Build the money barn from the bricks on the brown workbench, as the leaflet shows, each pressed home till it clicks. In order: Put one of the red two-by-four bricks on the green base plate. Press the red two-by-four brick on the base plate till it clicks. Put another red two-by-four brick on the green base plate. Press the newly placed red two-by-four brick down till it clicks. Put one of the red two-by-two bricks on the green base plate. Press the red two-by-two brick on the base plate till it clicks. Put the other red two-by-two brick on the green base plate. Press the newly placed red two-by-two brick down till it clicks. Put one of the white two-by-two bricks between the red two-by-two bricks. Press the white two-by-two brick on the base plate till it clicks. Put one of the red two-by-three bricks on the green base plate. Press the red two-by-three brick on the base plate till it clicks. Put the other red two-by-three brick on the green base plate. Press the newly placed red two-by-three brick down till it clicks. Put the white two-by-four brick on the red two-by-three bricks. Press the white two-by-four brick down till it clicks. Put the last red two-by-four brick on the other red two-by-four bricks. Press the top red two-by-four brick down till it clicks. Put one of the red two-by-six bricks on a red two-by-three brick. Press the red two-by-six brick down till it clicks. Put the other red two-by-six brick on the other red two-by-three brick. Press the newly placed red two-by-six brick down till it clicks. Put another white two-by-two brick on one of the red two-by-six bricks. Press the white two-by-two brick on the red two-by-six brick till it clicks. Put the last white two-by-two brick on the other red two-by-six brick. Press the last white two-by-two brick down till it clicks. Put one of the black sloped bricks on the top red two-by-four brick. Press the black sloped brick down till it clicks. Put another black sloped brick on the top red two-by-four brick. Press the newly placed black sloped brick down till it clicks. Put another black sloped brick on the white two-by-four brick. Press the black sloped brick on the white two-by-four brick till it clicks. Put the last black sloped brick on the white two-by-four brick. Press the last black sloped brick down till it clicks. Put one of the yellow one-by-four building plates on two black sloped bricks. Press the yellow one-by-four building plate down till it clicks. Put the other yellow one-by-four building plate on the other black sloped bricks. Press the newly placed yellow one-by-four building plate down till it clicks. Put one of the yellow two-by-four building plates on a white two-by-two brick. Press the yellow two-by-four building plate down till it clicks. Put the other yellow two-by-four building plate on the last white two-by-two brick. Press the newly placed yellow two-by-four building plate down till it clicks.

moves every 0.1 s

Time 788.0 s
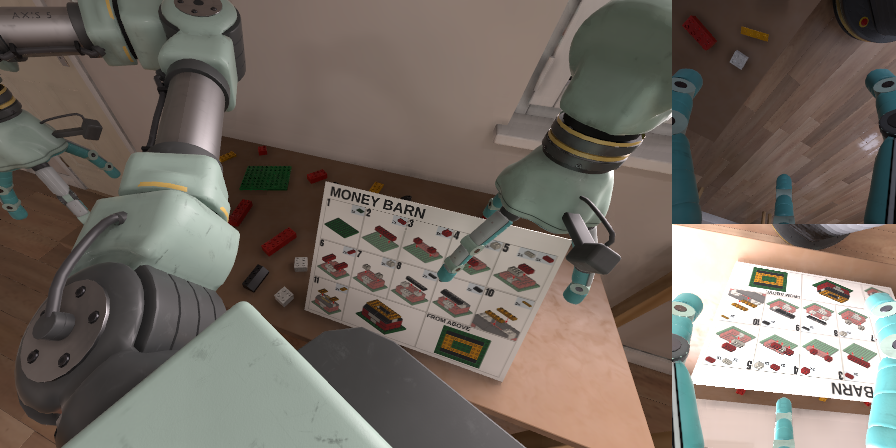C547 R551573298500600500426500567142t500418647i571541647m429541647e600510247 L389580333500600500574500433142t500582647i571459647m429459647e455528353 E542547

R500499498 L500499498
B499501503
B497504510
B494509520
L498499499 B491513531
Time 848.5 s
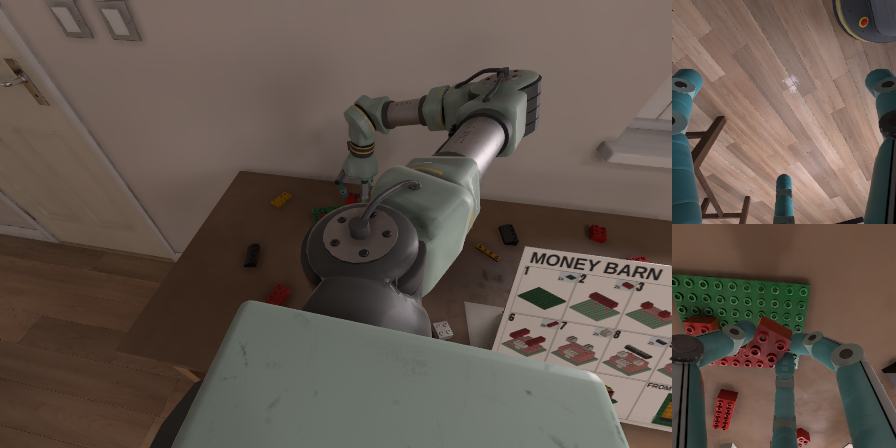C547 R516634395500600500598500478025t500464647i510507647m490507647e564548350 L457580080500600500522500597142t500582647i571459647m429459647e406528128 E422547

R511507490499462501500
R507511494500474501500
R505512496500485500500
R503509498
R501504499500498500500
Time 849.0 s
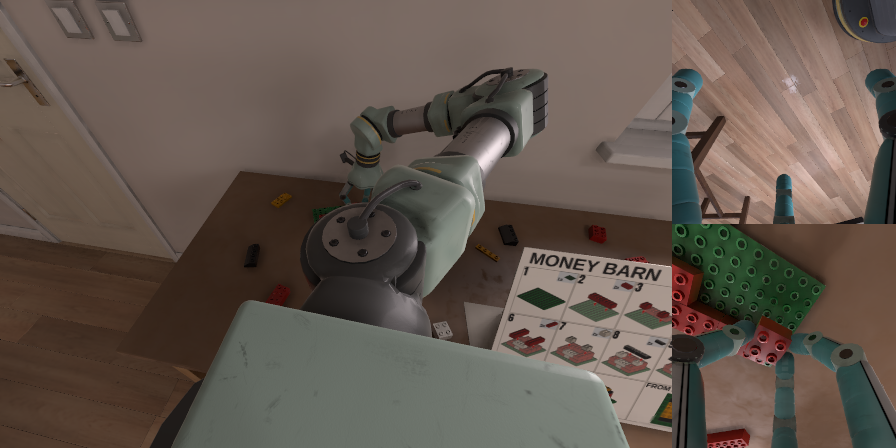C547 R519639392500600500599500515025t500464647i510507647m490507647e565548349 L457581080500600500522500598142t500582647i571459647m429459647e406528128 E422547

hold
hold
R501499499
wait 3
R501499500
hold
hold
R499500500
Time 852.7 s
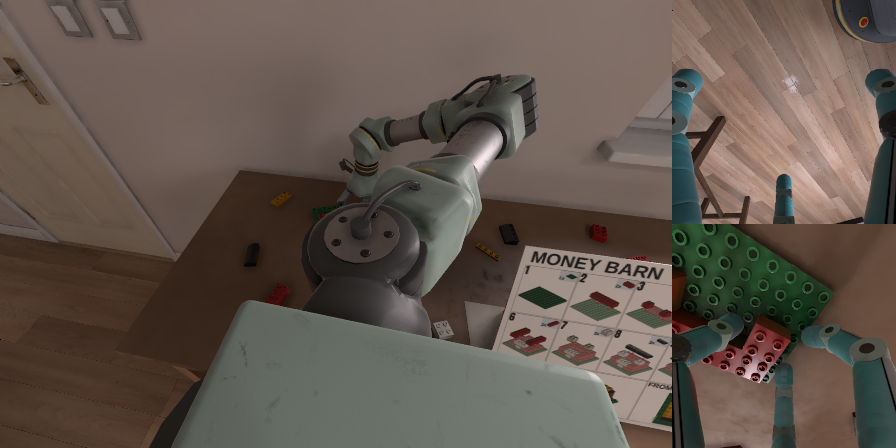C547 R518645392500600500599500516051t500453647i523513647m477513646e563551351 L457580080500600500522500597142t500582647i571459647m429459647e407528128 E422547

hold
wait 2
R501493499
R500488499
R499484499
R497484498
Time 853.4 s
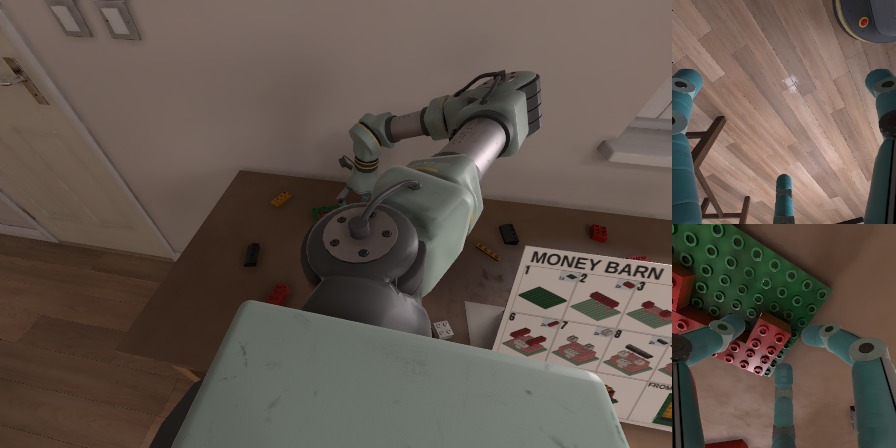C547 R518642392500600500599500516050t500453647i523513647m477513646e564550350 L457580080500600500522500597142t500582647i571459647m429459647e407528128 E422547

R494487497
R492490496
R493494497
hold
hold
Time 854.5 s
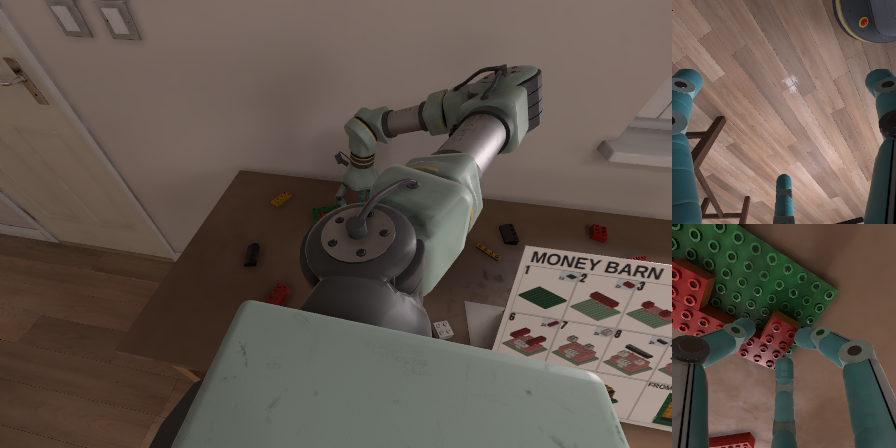C547 R515639391500600500599500516035t500463650i517510648m484510648e563548351 L457580080500600500522500597142t500582647i571459647m429459647e407528128 E422547

Rt500514500i491495499m508495500
Rt500516498i491495498m509495498
Rt500517497i492496497m508495497
Rt500517496
Rt500514497
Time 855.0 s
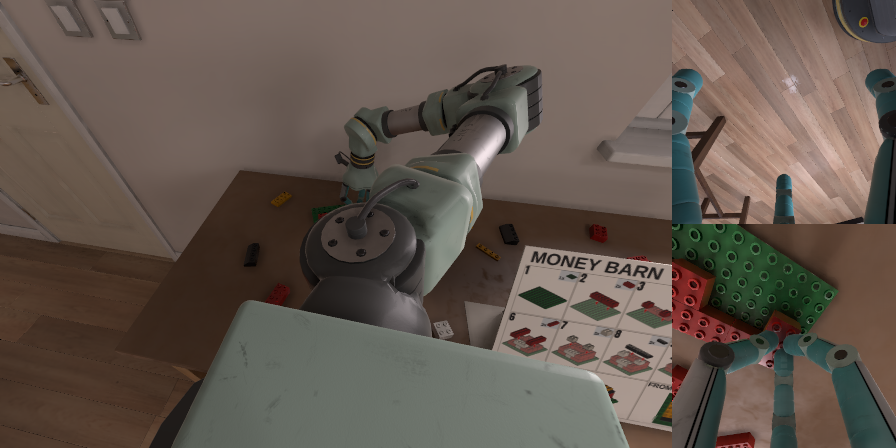C547 R515639391500600500599500516003t500488647i507504646m493504646e563548351 L457580080500600500522500597142t500582647i571459647m429459647e407528128 E422547

hold
hold
hold
R500503499t500502499
R499508499
R499512499e496509504
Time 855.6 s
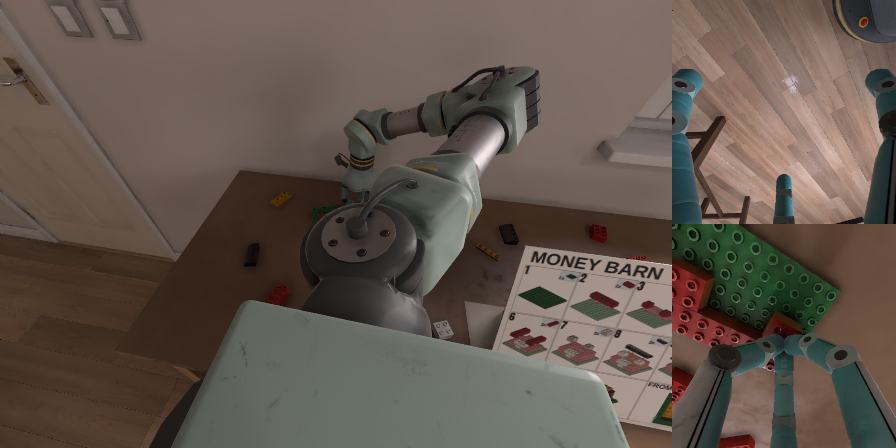C547 R515640391500600500599500516000t500492647i507504646m493504646e563548351 L457580080500600500522500597142t500582647i571459647m429459647e407528128 E422547

R500513500e497509503
R501513500t500502498m502498499e498507502
R501513500t500503498i498498499e498507502
R501513500i497496499m503497499
R501512501t500503499i496495499m504495499
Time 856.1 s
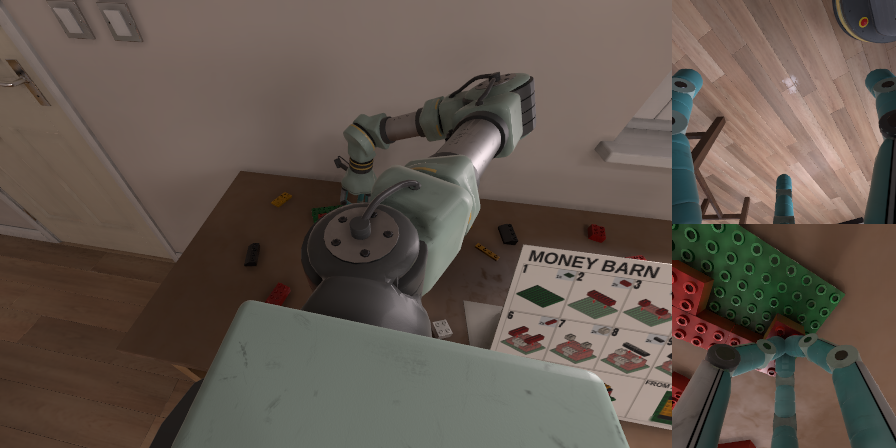C547 R515642392499600500599501515000t500494645i506504646m494505645e563551353 L457581081500600500522500597142t500582647i571459647m429459647e406528129 E422547

R502507501t500503500i495494499m505493500
R501502501t500503501i495493499m504492500
R501502501
R500503501500499500500t500501499i499500498m501499498
Ri499500498m501500498
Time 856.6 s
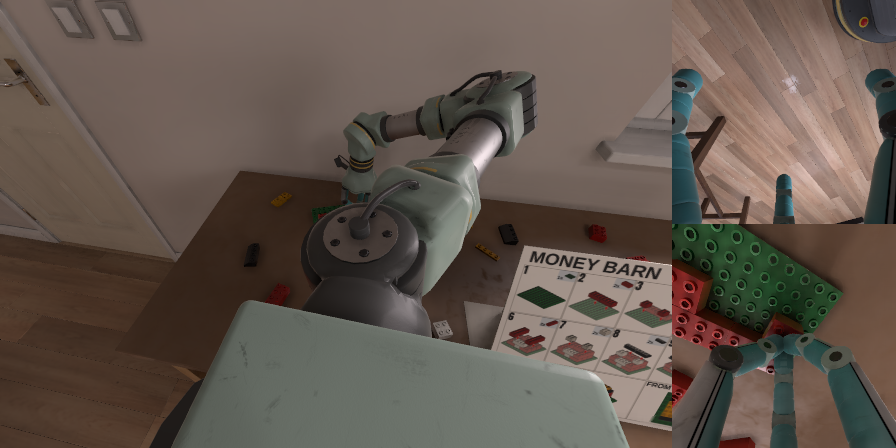C547 R515641391500600500599500516000t500493647i506503647m494503647e563550352 L457580080500600500522500597142t500582647i571459647m429459647e406528128 E422547

Rm501500498
hold
R501502500i498499499
R500495500t500490501i510505501m492504501
R499481499t500486500i519511500m484509501
R492465492500501500500t500476501i526515500m478512501
R482451479500503500500t500475500i525514500m475514500e506481493
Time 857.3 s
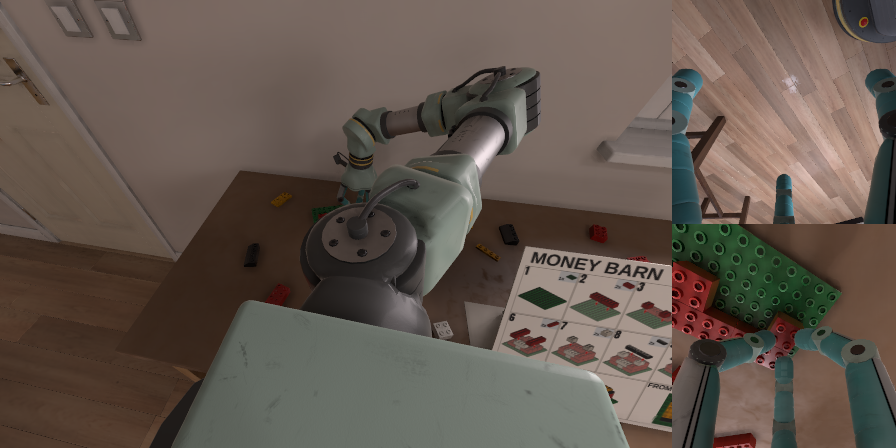C547 R514637390500600500599500516029t500479646i521512646m481511647e564548350 L457580080500600500522500597142t500582647i571459647m429459647e406528128 E422547

R468448464500504500500t500476500i518510500m480511500e504484495
R457453453500506500500t500485500e497488501
R450463446500507500500e488495509
R446472443499507500500e478501517
R445479441499507500500m499501500e469506523
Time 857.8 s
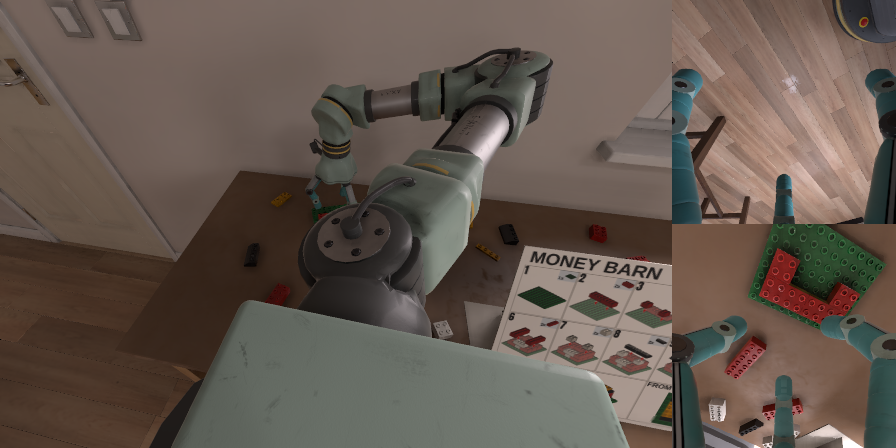C547 R497620373500600500600500508073t500455647i539522646m462522647e562543352 L457580080500600500522500597142t500582647i571459647m429459647e406528128 E422547

R444483440499507500500e460510528
R444487439500507500500e449514532
R443490439500507500500e436518535
R443493439500507500500e425521535
R442496439499507500500
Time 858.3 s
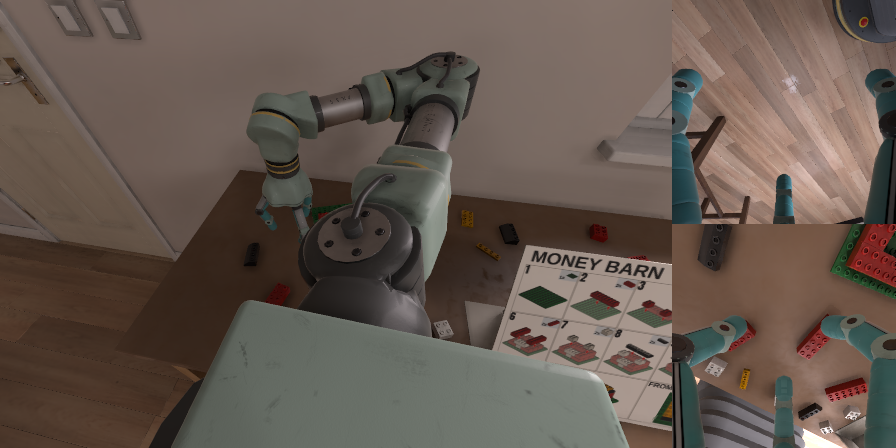C547 R473614348500600501600500498074t500455647i539522646m461522647e540549365 L457580080500600500522500597142t500582647i571459647m429459647e407528128 E422547

R443500439499508500500
R443503439499508501500
R444506439500508501500
R445511440500507501500e396522497
R451517447500506500500
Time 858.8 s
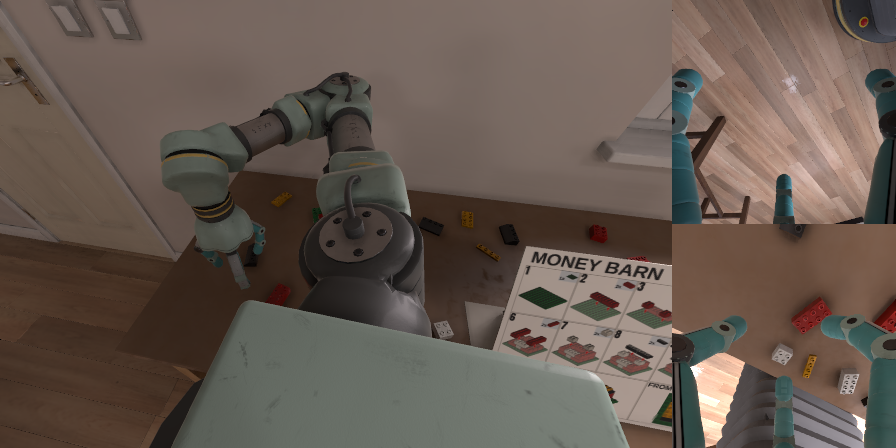C547 R449616323500600501599500487074t500455647i539522646m461522647e499558372 L457580080500600500522500597142t500582647i571459647m429459647e407528128 E422547

R460523457
R473523471499503500500
R487515484
R496506494
R500500499500500501500
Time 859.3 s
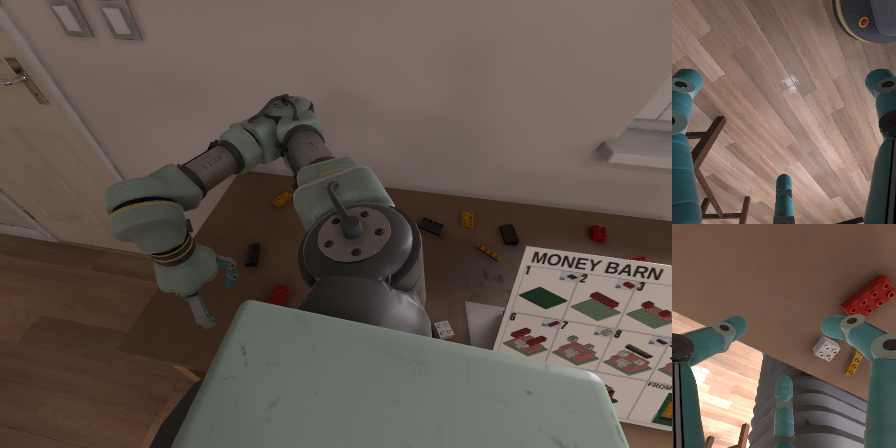C547 R438624311501600500599499483074t500455647i539522646m461522647e479565368 L457580080500600500522500597142t500582647i571459647m429459647e408528128 E422547

R501499501
hold
B499500500
B491501501
B476501503
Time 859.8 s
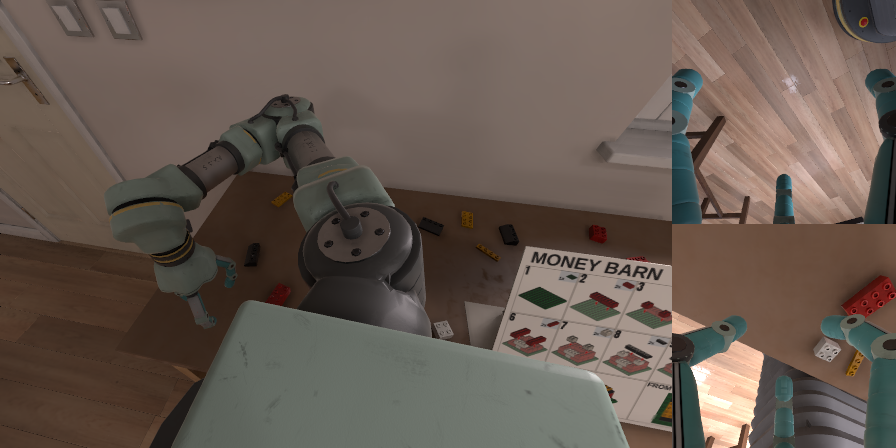C547 R438624311500600500599500483074t500455647i539522646m461522647e480565367 L458580080501600500522500597142t500582647i571459647m429459647e408528127 E422547

B460502506
B448502507
B442503508
B444503507
B454503507
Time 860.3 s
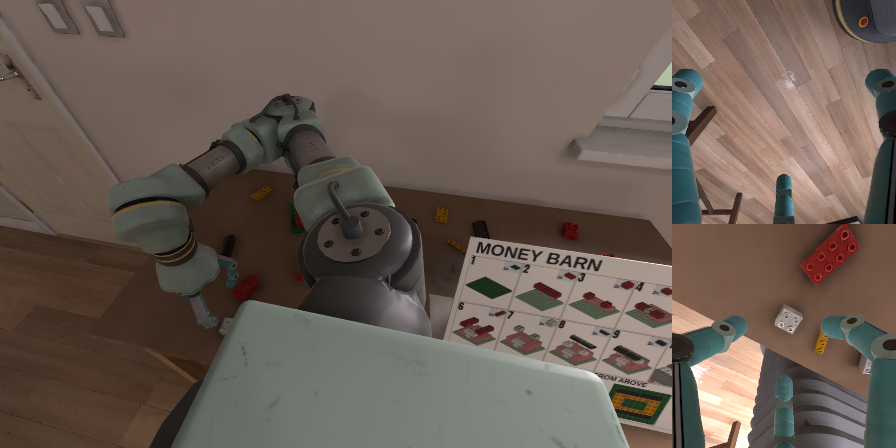C547 R437623311499600500599501483074t500455647i539522646m461522647e478565368 L458580080500600500522500598142t500582647i571459647m429459647e406528127 E422547

B469501504
hold
hold
hold
hold
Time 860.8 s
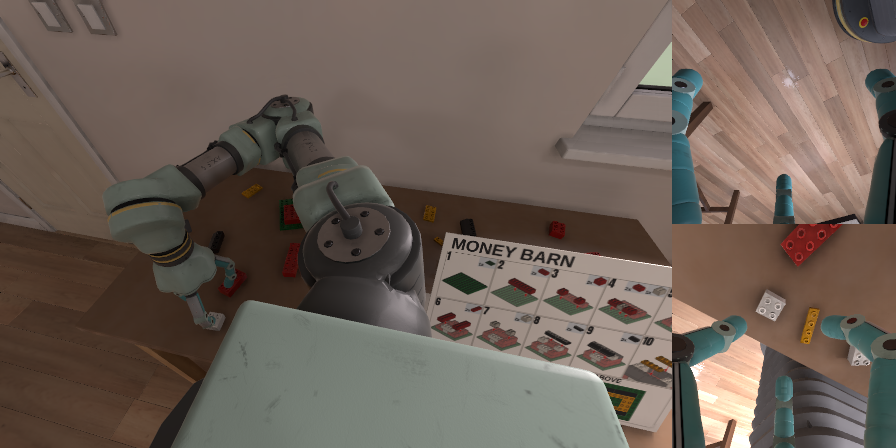C547 R437624311500600500599500483074t500455647i539522646m461522647e479565367 L457580080501600500522500597142t500582647i571459647m429459647e407528128 E422547

hold
hold
hold
hold
hold
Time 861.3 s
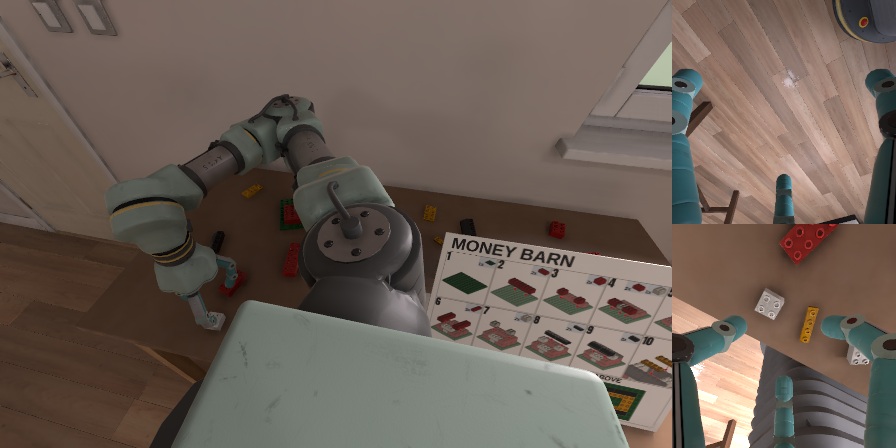C547 R437624311500600500599500483074t500455647i539522646m461522647e479565368 L457580080500600500522500598142t500582647i571459647m429459647e407528128 E422547

hold
hold
hold
R502512500t500505500i496498500m504497500
R501526501t500512500i490494500m510494500
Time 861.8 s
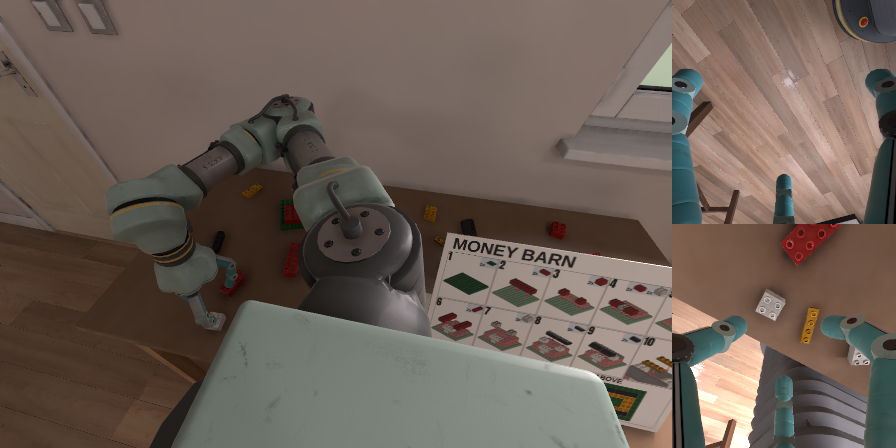C547 R437624311500600500599500483073t500456647i538522646m462522647e479565368 L457580080500600500522500597142t500582647i571459647m429459647e407528128 E422547

R501537501t500512500i490494500m510494500
R500536501t500503499i496498499m504498499
R501525501t500511497i486492496m514492496
Rt500502500i499500500m502499500
Rt500510498i490495498m511494497
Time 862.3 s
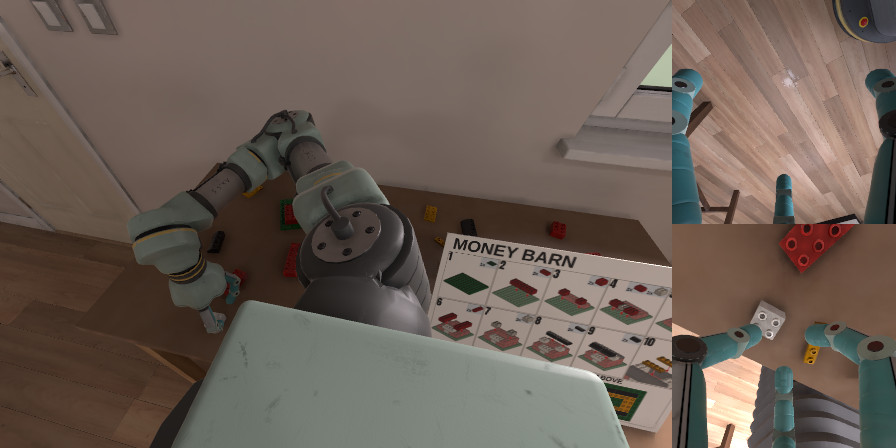C547 R437637311500600500599500483041t500471645i524514644m476514645e480571367 L457580080500600500522500597142t500582647i571459647m429459647e407528128 E422547

Rt500497501i503502502m496502502 L501499500
Rt500497501
hold
hold
hold
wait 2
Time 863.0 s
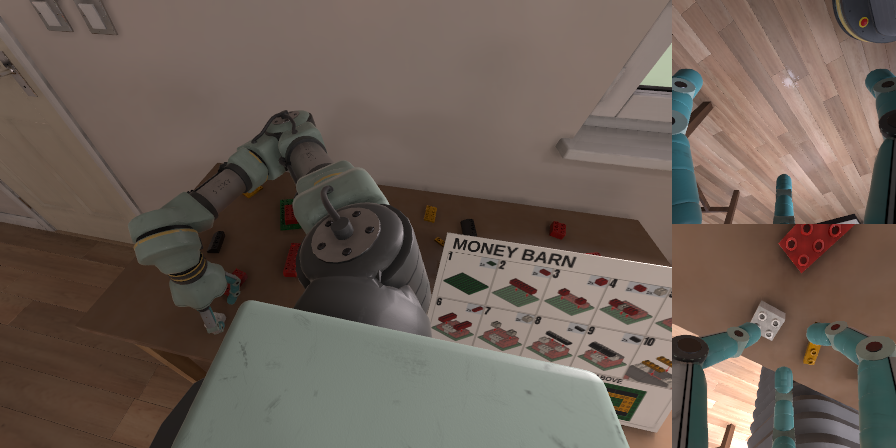C547 R437637312500600500599500483047t500468647i527516646m472516647e480571367 L457580080500600500522500597142t500582647i571459647m429459647e407528128 E422547

Rt500481500i493496501m507496501
hold
Rt500483500i493496501m508496501
Ri492495499m509495499
Ri494496499
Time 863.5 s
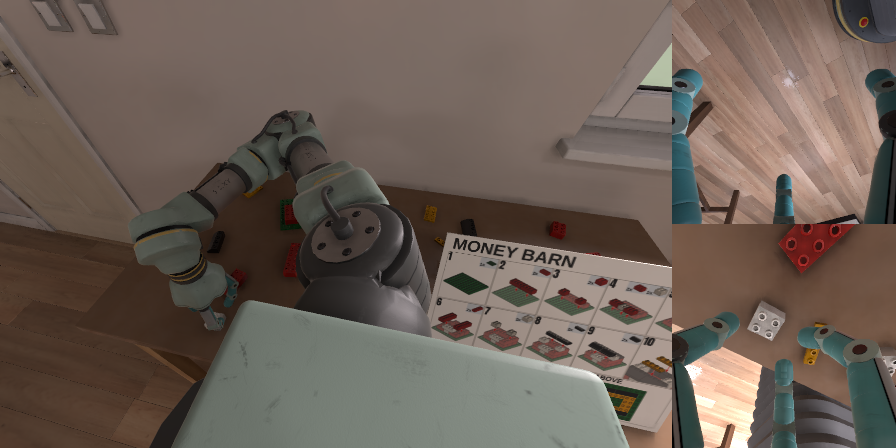C547 R437637312500600500599500483047t500448647i518511647m482510647e480571367 L457580080500600500522500597142t500582647i571459647m429459647e407528128 E422547

hold
hold
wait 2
R500504498
R500509497
R500518497
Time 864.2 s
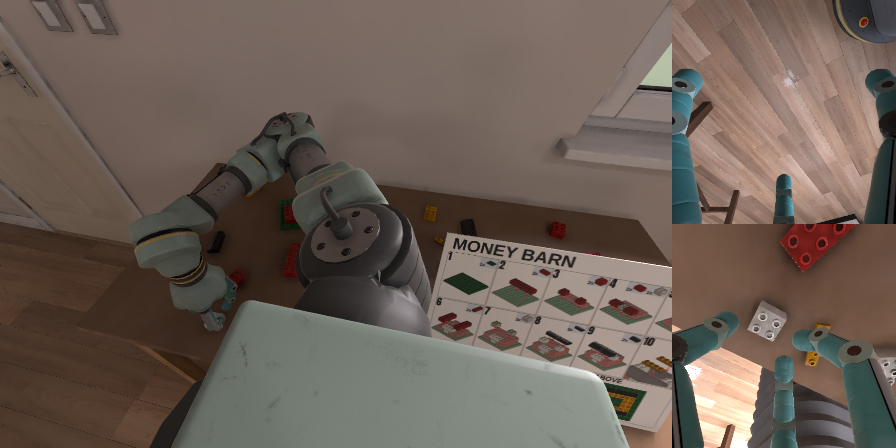C547 R437639311500600500599500483042t500448647i515509646m485509647e480572366 L457580080500600500522500597142t500582647i571459647m429459647e407528128 E422547

R501523498
R501524499
R502520500
R501512501
R501506501
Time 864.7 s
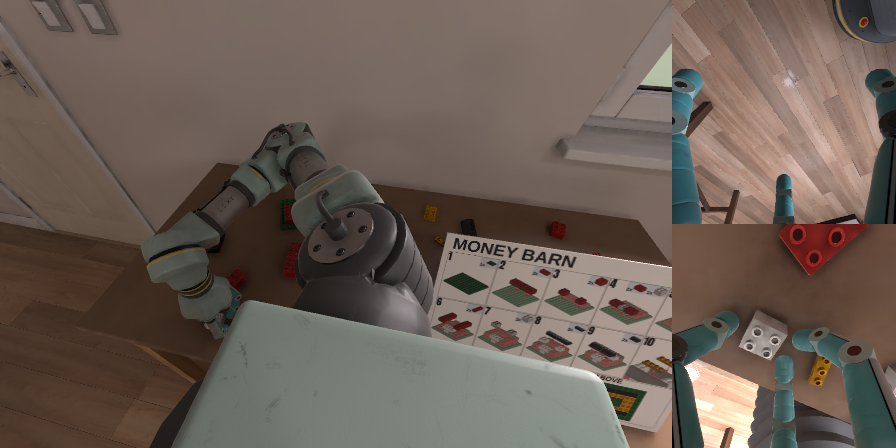C547 R437647311500600500599500483042t500448647i515509646m485509647e480577365 L457580080500600500522500597142t500582647i571459647m429459647e407528128 E422547

hold
hold
hold
Rt500511500i495497500m505497500
Rt500516500
hold
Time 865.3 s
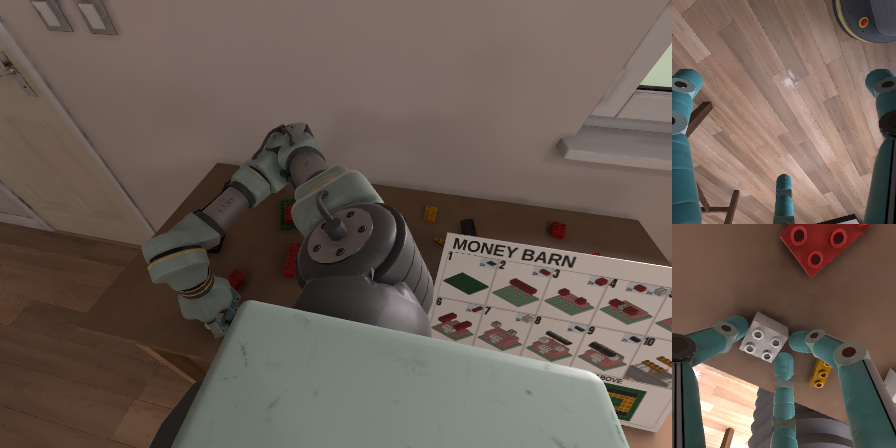C547 R437647311500600500599500483029t500459647i512507647m489507647e480577365 L457580080500600500522500597142t500582647i571459647m429459647e407528128 E422547

hold
Rt500505499i498499500
Rt500507499m502498499
Rt500509498i497497499
R501499500t500510498i496496499m503496498
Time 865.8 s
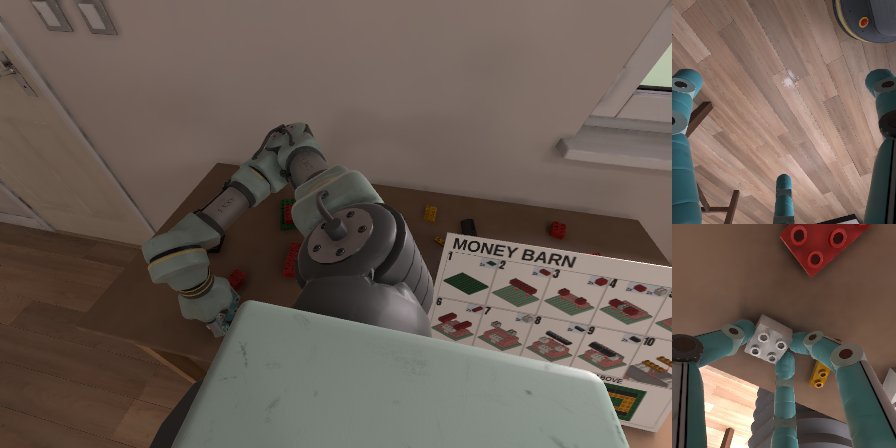C547 R437647311500600500599500483026t500464647i511507647m489507647e480577365 L457580080500600500522500597142t500582647i571459647m429459647e407528128 E422547

Rt500511497i496495498
Ri496493497m504494497
hold
hold
R501484500
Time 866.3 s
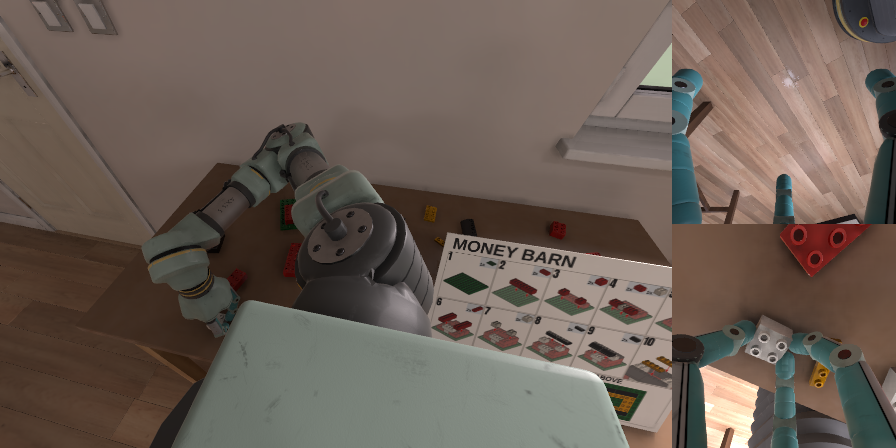C547 R437647311500600500599500483025t500464647i510507647m490507647e480577365 L457580080500600500522500597142t500582647i571459647m429459647e407528128 E422547

R502469503500499500500
R507455518500495501500
R515452536500490500500
R522460557500479500500
R528469570500469500500
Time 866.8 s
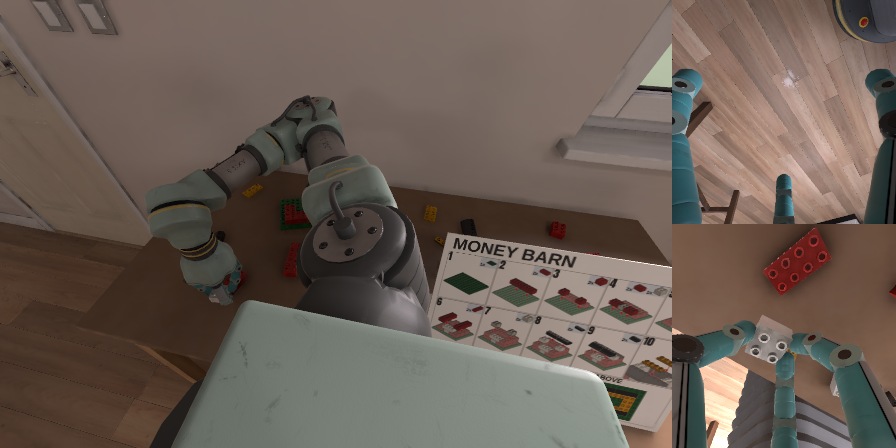C547 R442631323500600500600500497025t500464647i510507647m490507647e490566370 L457580080500600500522500597142t500582647i571459647m429459647e407528128 E422547

R530481577500460500500
R531487579500456500500
R531491580500454500500
R531493581500453500500
R531496581501453500500
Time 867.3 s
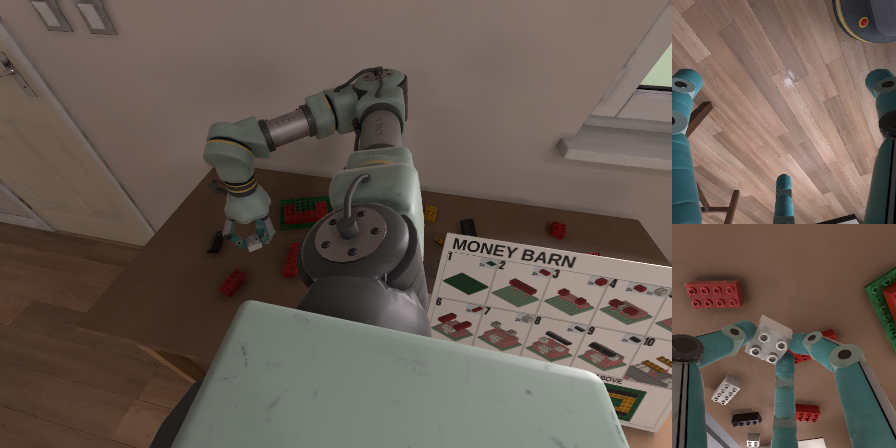C547 R454626355500600499583501556025t500464647i510507647m490507647e520555371 L457580080500600500522500597142t500582647i571459647m429459647e407528128 E422547

R531499581501453500500
R531502580501453500500
R531504580501453500500e518495496
R531507580501453500500e510498497
R531511578501453500500e502502500
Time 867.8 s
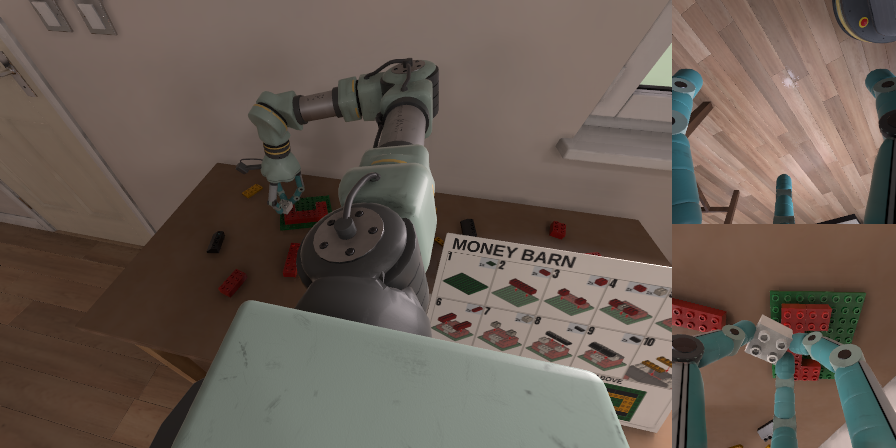C547 R467628389500600500530501595024t500464647i510507647m490507647e532551368 L457580080500600500522500597142t500582647i571459647m429459647e407528128 E422547

R528516571501457500500e493504502
R524520561501463500500
R517524543501474500500
R511524526501484500500
R505517511
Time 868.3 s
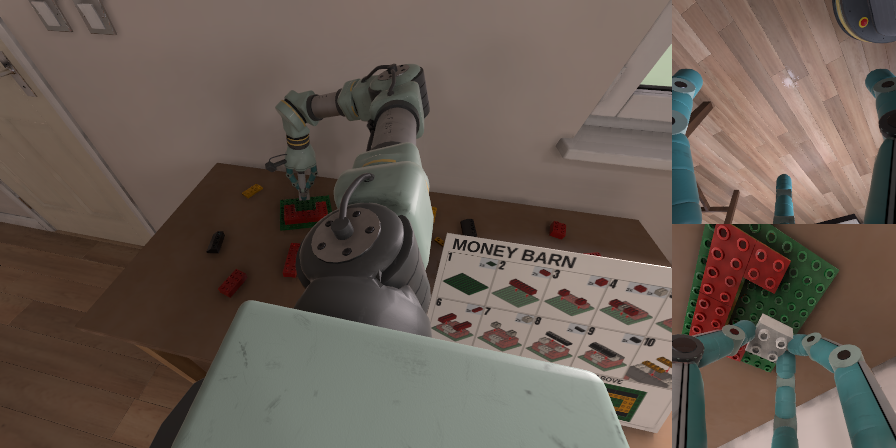C547 R475638409500600499488501599023t500464647i509507647m492507646e528553369 L457580080500600500522500597142t500582647i571459647m429459647e407528128 E422547

R502508504
hold
hold
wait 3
R500498498
hold
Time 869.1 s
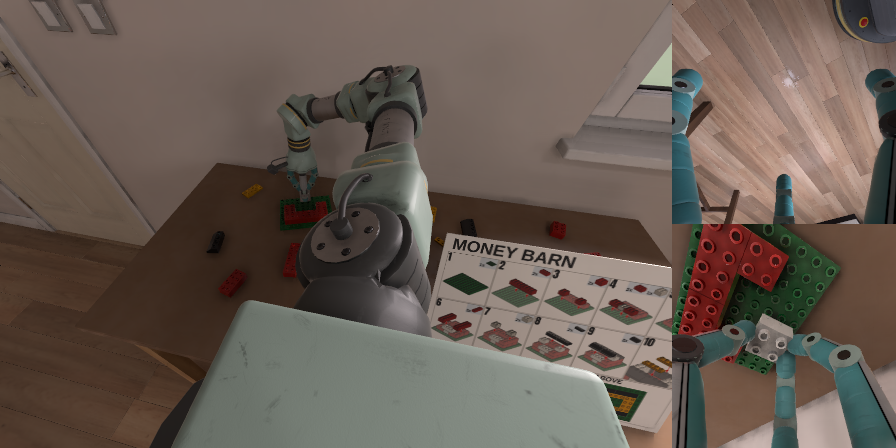C547 R475639410500600500487500599023t500464647i509507647m492507646e527554369 L457580080500600500522500597142t500582647i571459647m429459647e407528128 E422547

hold
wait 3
R500500499
R500505499
R500511499
R500513499
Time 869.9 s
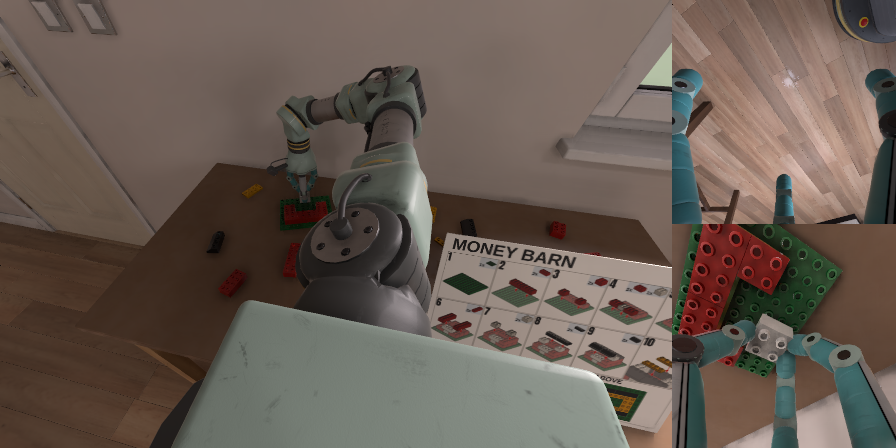C547 R475641410500600500487500599023t500464647i509507647m492507646e526554370 L457580080500600500522500597142t500582647i571459647m429459647e407528128 E422547

R500511499
R501508500
R501505500
R501502499
R500500498
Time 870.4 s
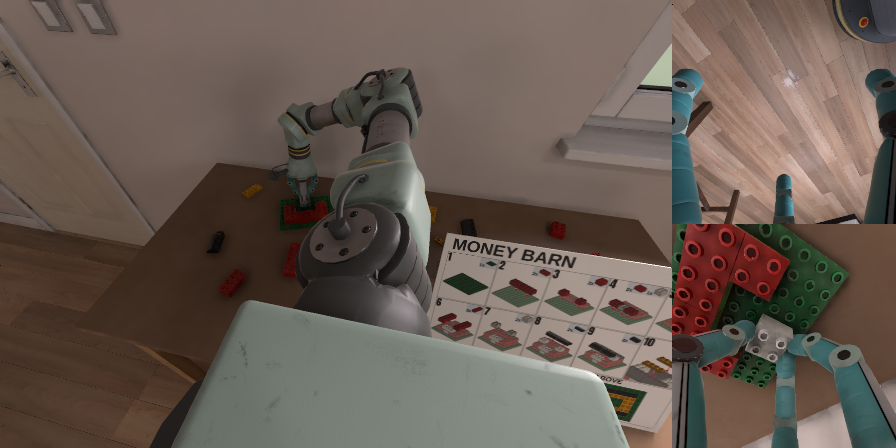C547 R475645410500600500487500599023t500464647i508507647m492507646e524555370 L457580080500600500522500597142t500582647i571459647m429459647e407528128 E422547

R501500499
hold
R501499500
R500499501
R500499500
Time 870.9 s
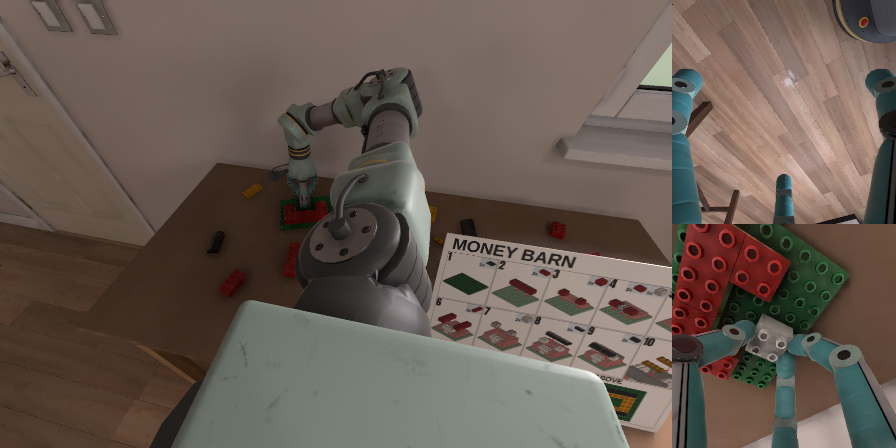C547 R475645410500600500487500599023t500464647i508507647m492507646e524555370 L457580080500600500522500597142t500582647i571459647m429459647e407528128 E422547

hold
R501499499
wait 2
Rt500483499i507504499m493504499
Rt500481500
Rt500480499
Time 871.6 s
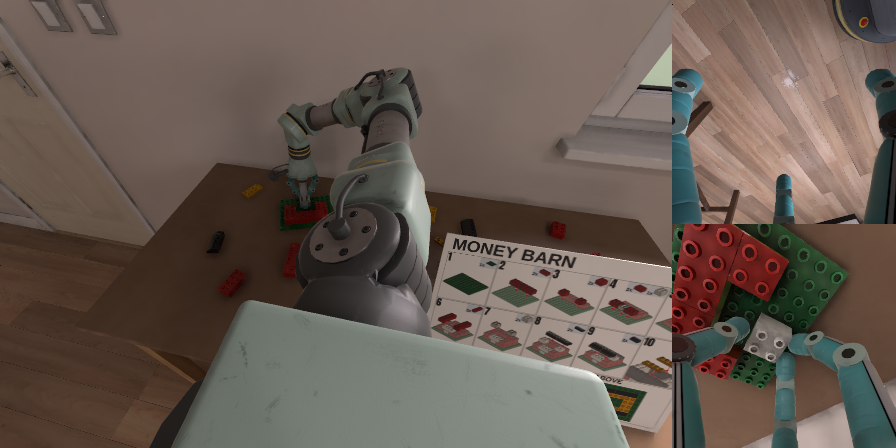C547 R475645410500600500487500599035t500453646i512508645m488509645e524555370 L457580080500600500522500597142t500582647i571459647m429459647e407528128 E422547

Rt500493500i508504500m492504500
Rt500504500i509504501m491504501
Rt500508500
Rt500507500m495501501
Rm498500501
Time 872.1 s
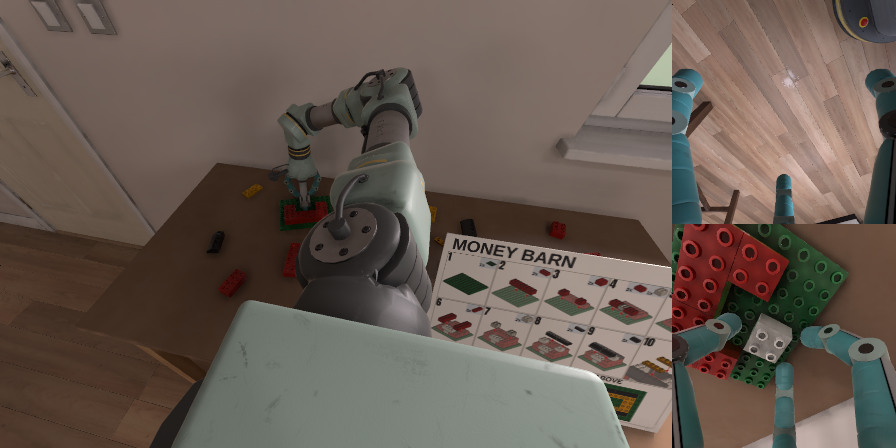C547 R475645410500600500487500599051t500451646i522513646m478513646e524555370 L457580080500600500522500597142t500582647i571459647m429459647e407528128 E422547

hold
hold
R501493499
R501488499
R501484497
R502484495
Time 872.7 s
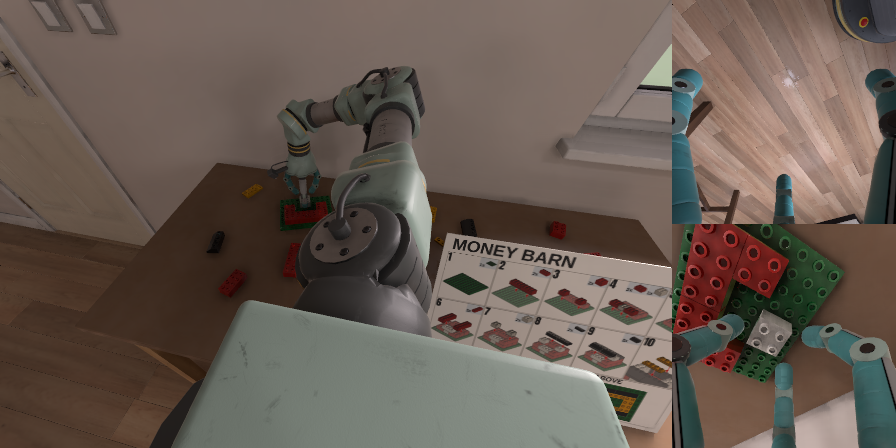C547 R475642409500600500487500599051t500453646i523514646m477513646e525554370 L457580080500600500522500597142t500582647i571459647m429459647e407528128 E422547

R503487491
R504491489
R503495490
hold
R501498498
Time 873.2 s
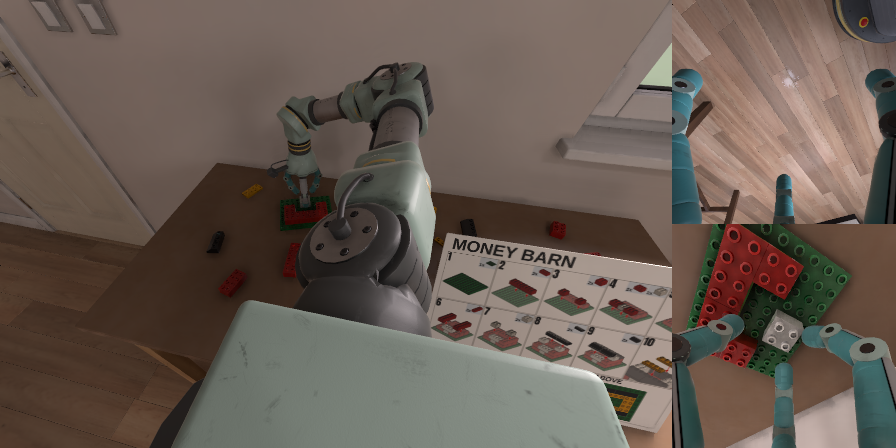C547 R476639406500600500487500599051t500453646i523514646m477513646e529552369 L457580080500600500522500597142t500582647i571459647m429459647e407528128 E422547

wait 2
Rt500515501i494496501m506496501
Rt500508504
Rt500508504i494496501m506496501
Rt500509502i493496500m507496500
Rt500514500i492495499m508496499
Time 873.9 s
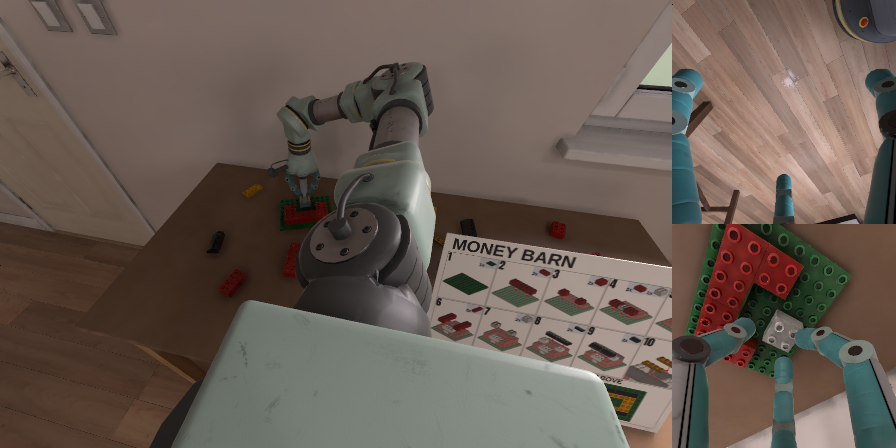C547 R476639406500600500487500599033t500464650i516510648m483509648e529552369 L457580080500600500522500597142t500582647i571459647m429459647e407528128 E422547

Rt500515499i492495499m509495499
Rt500515498i492495498m509495498
Rt500516497
Rt500515497
Rt500510497i498499499
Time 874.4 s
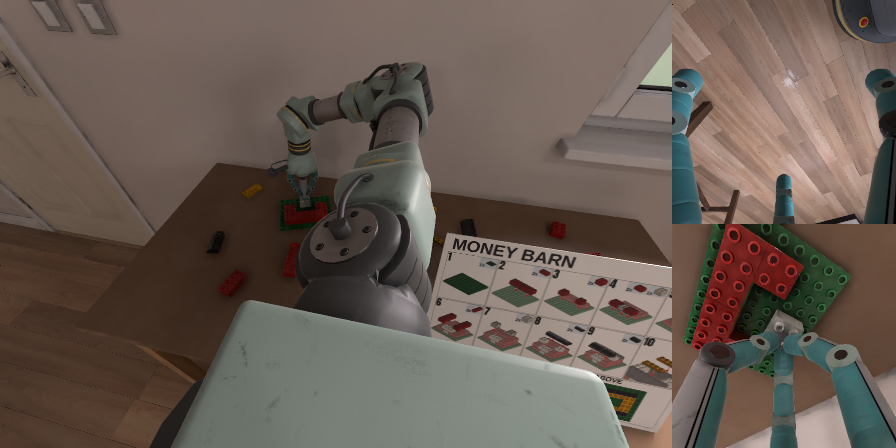C547 R476639406500600500487500599002t500489647i507504646m493503646e529552369 L457580080500600500522500597142t500582647i571459647m429459647e407528128 E422547

hold
hold
R501503499
R501507498
R501511498
R501513499
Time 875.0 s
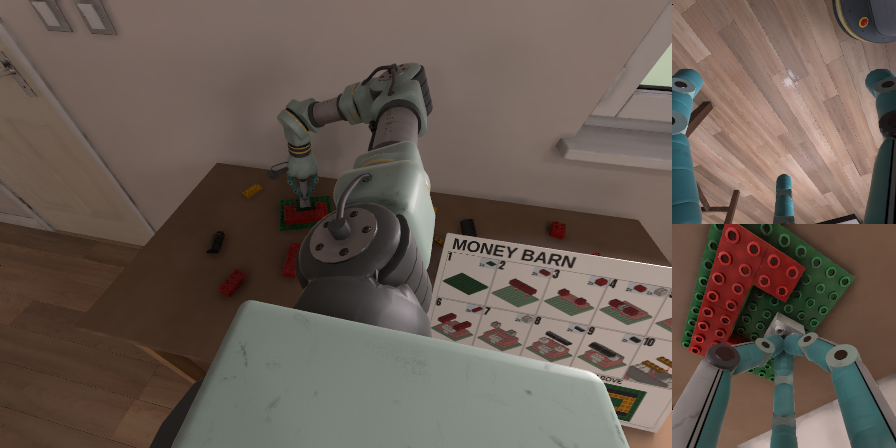C547 R476641406500600500487500599000t500492646i507504646m494504646e528553369 L457580080500600500522500597142t500582647i571459647m429459647e407528128 E422547

R501513499t500503499m502499499
R501513499t500505499m502498498
R501512500t500505499m503497498
Rt500505499m503495498
R501506502t500503500m502496499
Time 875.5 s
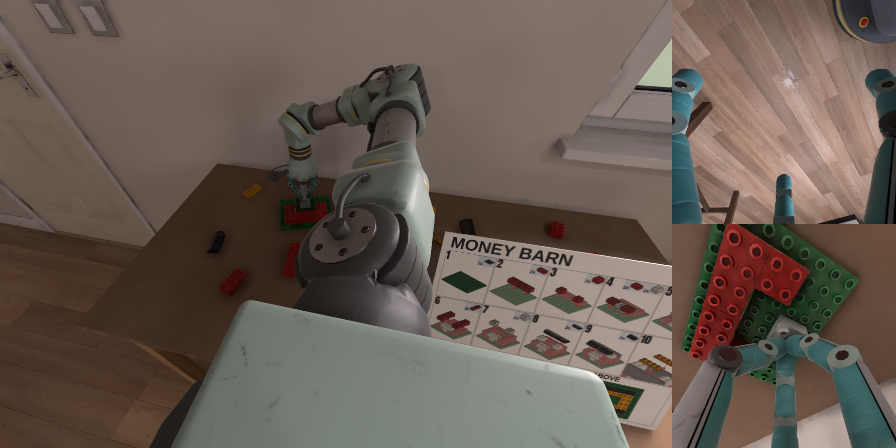C547 R476642407500600500488500599000t500495645i507506646m494505645e527553371 L457581081500600500522500597142t500582647i571459647m429459647e406528129 E422547

R501502502t500502501m501497500
R501501502t500501501
Rt500500501m501498499
R501502501t500499500
Rt500498499m501498499
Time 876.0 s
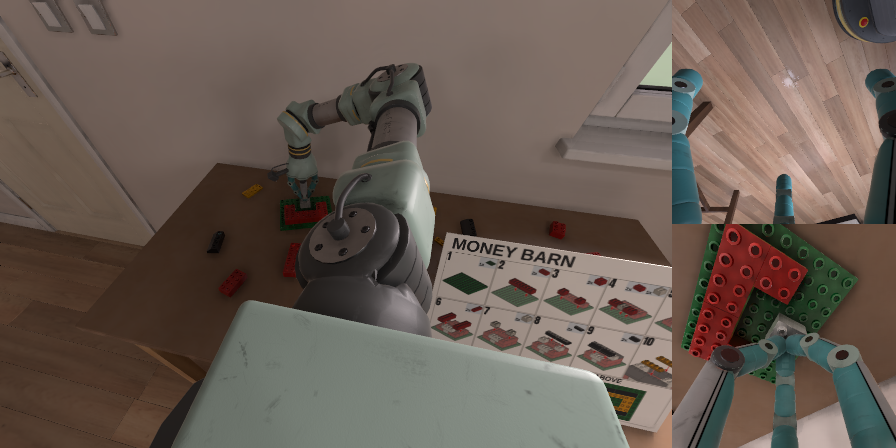C547 R476642406500600500487500599000t500493646i508505646m493505646e528553369 L457580080500600500522500597142t500582647i571459647m429459647e407528128 E422547

hold
Rt500498498
R501497500t500489501i507504501m491504501
R501488499t500483501i515508501m482510501
R501475499t500479501i523513501m471516500
R501461500t500476500i526515500m473515499
